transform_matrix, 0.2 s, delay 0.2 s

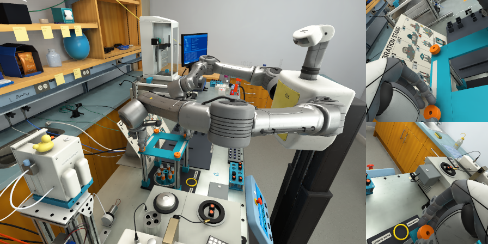R 543 11 236, -5 0 -100, -34 94 2, 19, tips 16 33 134, 26 67 135, 7 71 135, -11 43 71. L 732 135 243, 0 0 -100, -22 98 0, 22, tips 16 -32 133, 26 -67 134, 4 -73 136, -11 -46 60. Base. Camera 528 829 731, 4 -89 -46, -100 -6 3
right matrix: -0.938 -0.342 -0.049 0.543 -0.342 0.940 0.003 0.011 0.045 0.020 -0.999 0.236; gripper: 0.019; thumb: 0.016 0.033 0.134; index: 0.026 0.067 0.135; middle: 0.007 0.071 0.135; ring: -0.011 0.043 0.071
left matrix: -0.976 -0.219 -0.005 0.732 -0.219 0.976 -0.003 0.135 0.005 -0.002 -1.000 0.243; gripper: 0.022; thumb: 0.016 -0.032 0.133; index: 0.026 -0.067 0.134; middle: 0.004 -0.073 0.136; ring: -0.011 -0.046 0.060
base: 0.000 0.000 0.000

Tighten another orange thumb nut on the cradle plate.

right matrix: -0.991 -0.129 -0.042 0.544 -0.130 0.991 0.011 0.010 0.040 0.016 -0.999 0.235; gripper: 0.001; thumb: 0.021 0.074 0.114; index: 0.022 0.047 0.127; middle: 0.006 0.048 0.125; ring: -0.011 0.044 0.066
left matrix: -0.976 -0.219 -0.005 0.732 -0.219 0.976 -0.002 0.135 0.006 -0.001 -1.000 0.253; gripper: 0.040; thumb: 0.014 -0.023 0.134; index: 0.026 -0.079 0.135; middle: 0.006 -0.079 0.135; ring: -0.011 -0.044 0.070
